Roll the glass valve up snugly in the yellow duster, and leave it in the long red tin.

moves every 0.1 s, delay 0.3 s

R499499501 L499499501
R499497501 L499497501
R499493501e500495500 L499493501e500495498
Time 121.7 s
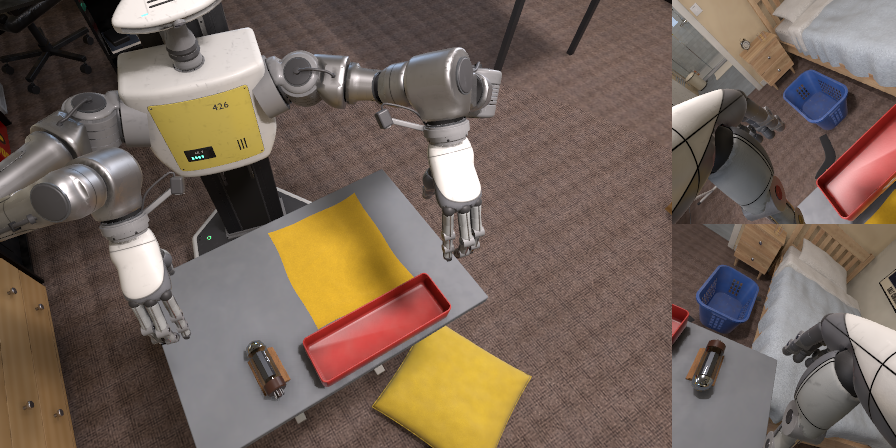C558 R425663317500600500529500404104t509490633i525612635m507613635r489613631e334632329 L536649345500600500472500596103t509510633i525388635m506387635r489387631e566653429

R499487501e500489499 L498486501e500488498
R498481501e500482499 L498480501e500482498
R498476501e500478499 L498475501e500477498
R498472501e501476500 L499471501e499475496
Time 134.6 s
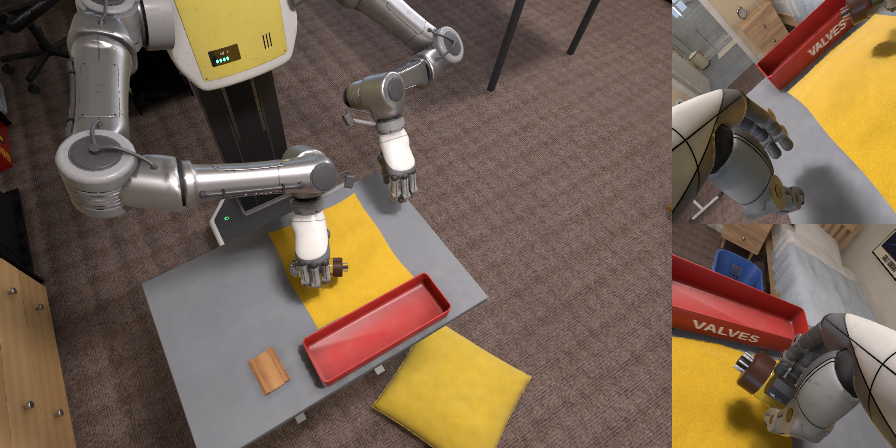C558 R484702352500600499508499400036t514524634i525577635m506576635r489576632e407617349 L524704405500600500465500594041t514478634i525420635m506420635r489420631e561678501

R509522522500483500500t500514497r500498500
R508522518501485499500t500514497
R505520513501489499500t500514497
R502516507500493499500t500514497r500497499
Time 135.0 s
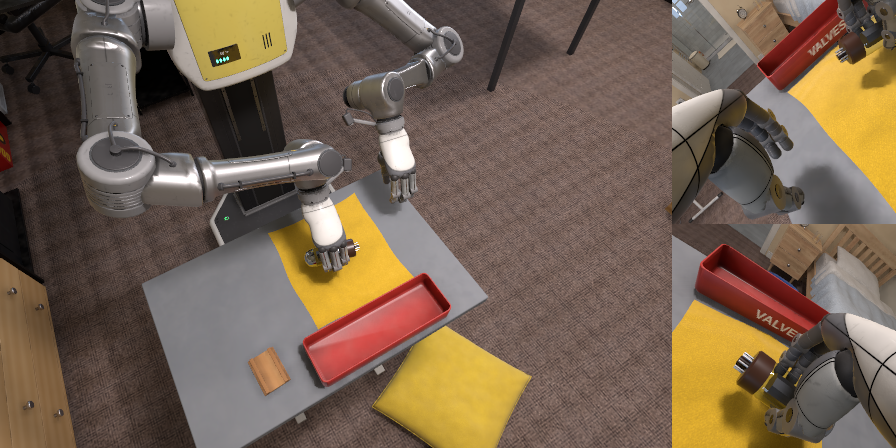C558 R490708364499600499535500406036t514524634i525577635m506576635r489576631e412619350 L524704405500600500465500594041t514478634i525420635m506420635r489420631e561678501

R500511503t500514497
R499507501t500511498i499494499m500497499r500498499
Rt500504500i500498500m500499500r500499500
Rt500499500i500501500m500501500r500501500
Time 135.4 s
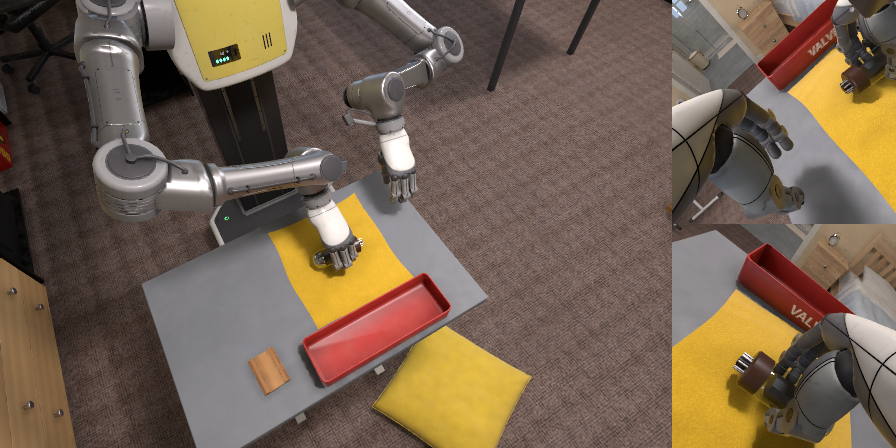C558 R493716368500600500548499412036t514524634i525577636m507576635r489576631e414624352 L524704404500600500465500594041t514478634i525420635m506420635r489420631e561678501

hold
Ri500501500m500501500r500502500
Rt500500499i500501500m500501500
Rt500498500i500503500m500503500r500503500
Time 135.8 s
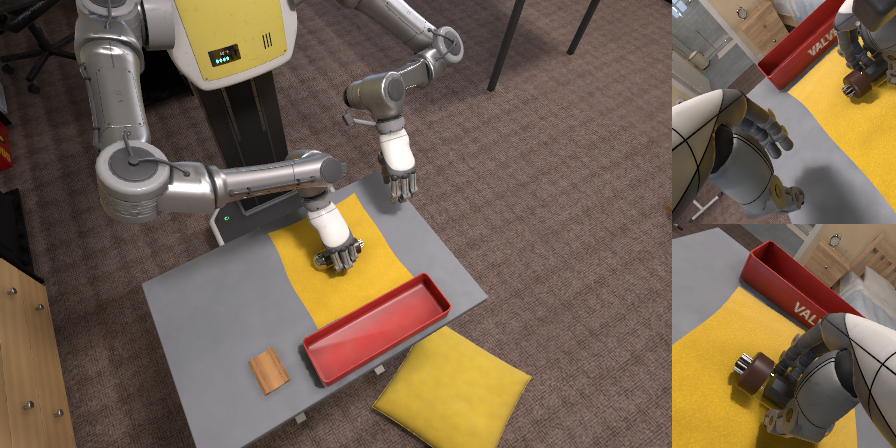C558 R493718368501600500548499412039t514522634i525578636m507577635r489577631e414626352 L524704405500600500465500594041t514478634i525420635m506420635r489420631e561678501

Rt499494500i500506500m500506500r500507500
Rt499495500i500505500r500506500
Rt500497500
hold
hold
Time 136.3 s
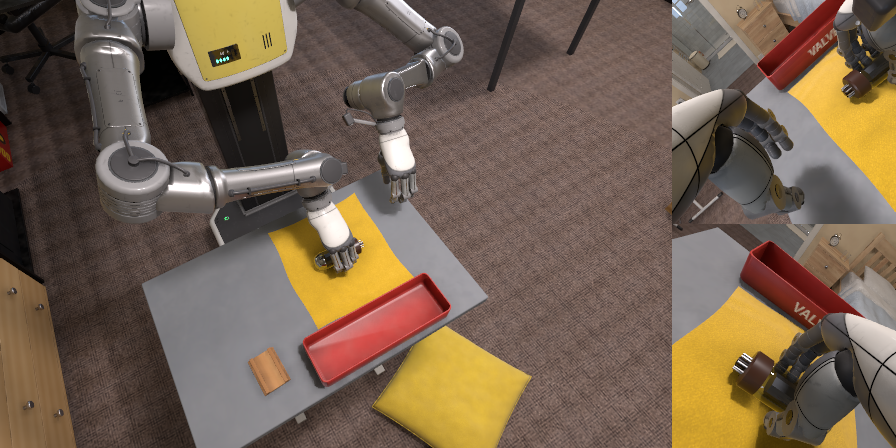C558 R493718368501600500548499412044t514520634i525581636m507581635r489581631e414626352 L524704405500600500465500594041t514478634i525420635m506420635r489420631e561678501

hold
hold
R498499500
R498500500
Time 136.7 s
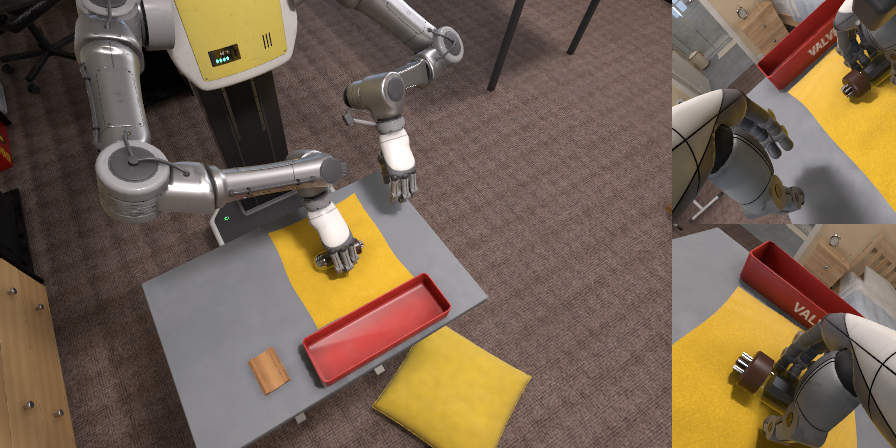C558 R493718368501600500547499412050t513517634i525584636m507584635r489585631e414626352 L524704405500600500465500594041t514478634i525420635m506420635r489420631e561678501

hold
hold
hold
R499493501
R498486501
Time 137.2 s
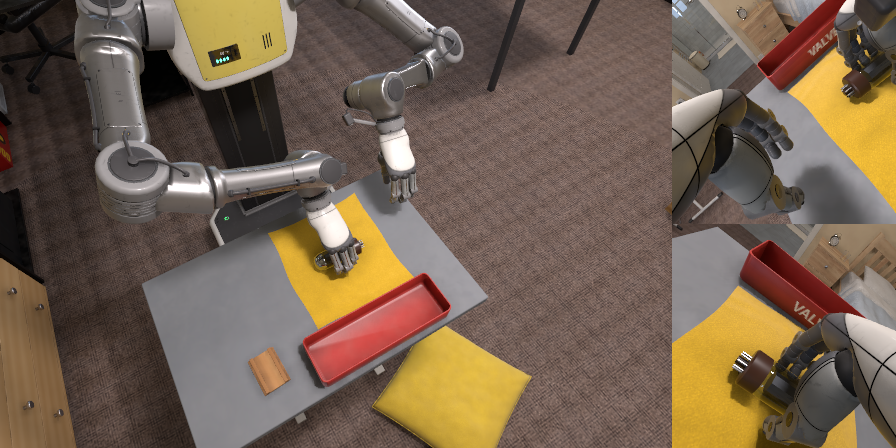C558 R493718368501600500547499412050t513517634i525584636m507584635r489585631e414626352 L524704405500600500465500594041t514478634i525420635m506420635r489420631e561678501

R495478501 L497499500
R490474503t500502500i500498500m500498500r500498500 L495499500
R479477507m500499500r500496500 L491499500
R467484510t500507500i499496500m500498500r500496500 L487500500
R458495514500498501500t500501500i500498500r500499500 L479504498
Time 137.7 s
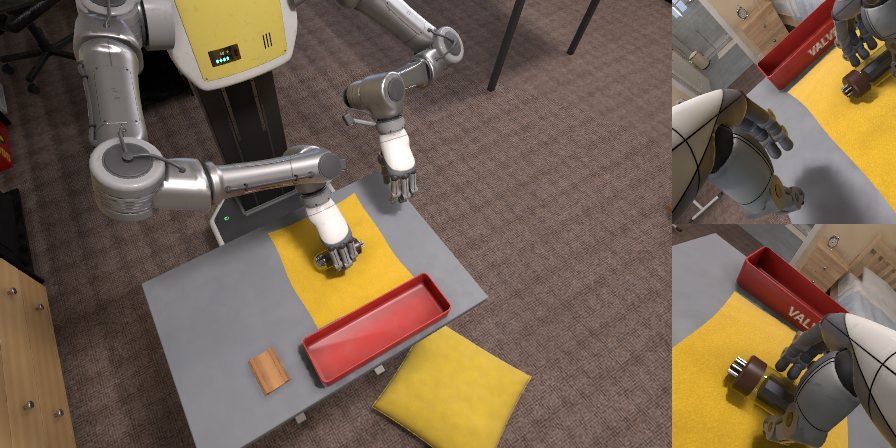C558 R492713368501600499547499412050t513517634i525584636m507584635r489585631e413622351 L524704404500600500465500594041t514478634i525420635m506420635r489420631e561678501

R453504515500496501500t500501500i500498500r500499500 L473509497e489515484
R451512515501494501500t500505499i500495499m500497499 L467515497e484518483
R453517514501493501500t500501500i500499500m500499500 L464519497
R460519513500493501500t500502500i500498500m500499500 L465521497
